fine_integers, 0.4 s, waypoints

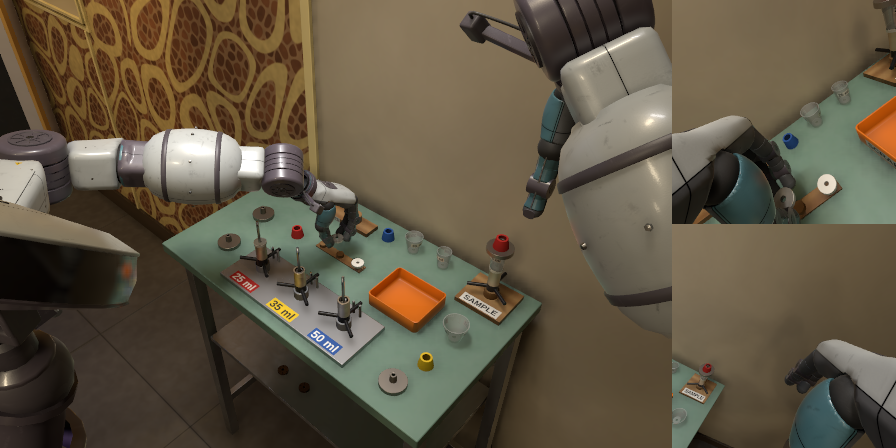R 679 -143 544, 0 0 -100, 100 0 0, 119, tips 21 -13 152, 30 130 154, 6 130 155. L 766 380 76, 0 0 -100, -100 -2 0, 21, tips 22 -38 153, 33 -79 155, 9 -79 154. Base. Camera 120 -386 934, 50 59 -63, 75 -66 -2
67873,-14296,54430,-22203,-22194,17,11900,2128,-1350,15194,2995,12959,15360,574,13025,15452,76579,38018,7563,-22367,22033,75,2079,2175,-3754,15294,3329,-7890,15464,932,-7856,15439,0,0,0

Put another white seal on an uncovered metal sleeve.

67831,-14299,54448,-22210,-22199,15,11900,2126,-1344,15195,2996,12954,15362,572,13023,15453,65293,34636,19154,-22338,22205,15,594,2152,-4415,15208,3357,-7631,15424,837,-7619,15346,-3,-1,-3
